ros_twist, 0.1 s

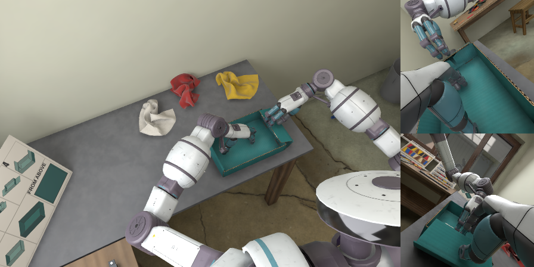R 694 -133 837, -6 47 -88, -13 87 47, 39, tips 21 28 153, 29 87 155, 6 87 155. L 673 37 760, 1 -2 -100, -13 99 -2, 111, tips 21 8 153, 30 -123 155, 6 -123 153. Base. Camera 47 354 2007, 51 -12 -85, -29 -96 -4

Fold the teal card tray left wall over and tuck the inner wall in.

right_twist: {linear: {x: 0.001, y: -0.019, z: -0.003}, angular: {x: -0.08, y: -0.01, z: 0.01}}
right_gripper: {position: 0.033}
right_thumb: {thumb_x: 0.004, thumb_y: 0.021, thumb_z: -0.006}
right_index: {index_x: 0.000, index_y: -0.022, index_z: -0.005}
right_middle: {middle_x: 0.000, middle_y: 0.000, middle_z: 0.000}
left_twist: {linear: {x: 0.000, y: 0.000, z: 0.000}, angular: {x: 0.00, y: 0.00, z: 0.00}}
left_gripper: {position: 0.109}
left_thumb: {thumb_x: 0.000, thumb_y: 0.000, thumb_z: 0.000}
left_index: {index_x: 0.000, index_y: 0.000, index_z: 0.000}
left_middle: {middle_x: 0.000, middle_y: 0.000, middle_z: 0.000}
cmd_vel: {linear: {x: 0.000, y: 0.000}, angular: {z: 0.00}}
